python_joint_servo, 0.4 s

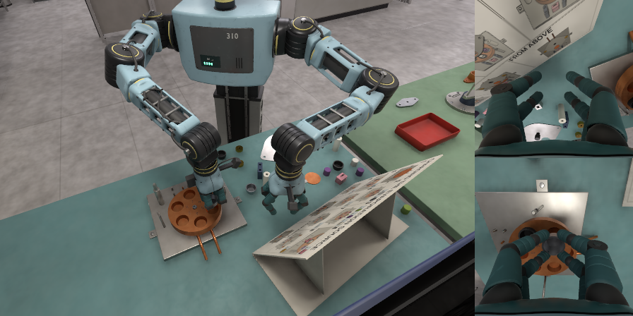R joints 96 -2 -110 62 106 -75 24, 511 46 946, -2 0 -100, 80 60 -1, 10, tips 19 -14 129, 19 12 129, -19 12 129, -19 -13 130. L joints 74 50 -76 95 -100 92 -34, 504 241 960, 0 0 -100, 21 -98 0, 35, tips 19 25 131, 19 -26 131, -19 -26 131, -19 25 131. Torso joints 734. Base. Camera 911 220 1555, -67 -16 -72, -20 98 -3
right.servo_j([1.669, -0.037, -1.920, 1.077, 1.842, -1.317, 0.418])
right.gripper.move(0.010)
right.move_thumb(0.019, -0.014, 0.129)
right.move_index(0.019, 0.012, 0.129)
right.move_middle(-0.019, 0.012, 0.129)
right.move_ring(-0.019, -0.013, 0.130)
left.servo_j([1.294, 0.879, -1.332, 1.665, -1.746, 1.608, -0.601])
left.gripper.move(0.035)
left.move_thumb(0.019, 0.025, 0.131)
left.move_index(0.019, -0.026, 0.131)
left.move_middle(-0.019, -0.026, 0.131)
left.move_ring(-0.019, 0.025, 0.131)
torso.move(0.734)
base.move(0.000, 0.000, 0.000)

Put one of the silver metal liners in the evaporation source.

right.servo_j([1.619, -0.055, -1.958, 1.046, 1.816, -1.262, 0.408])
right.gripper.move(0.000)
right.move_thumb(0.018, -0.009, 0.127)
right.move_index(0.019, 0.002, 0.125)
right.move_middle(-0.019, 0.002, 0.125)
right.move_ring(-0.019, -0.001, 0.125)
left.move_middle(-0.019, -0.026, 0.130)
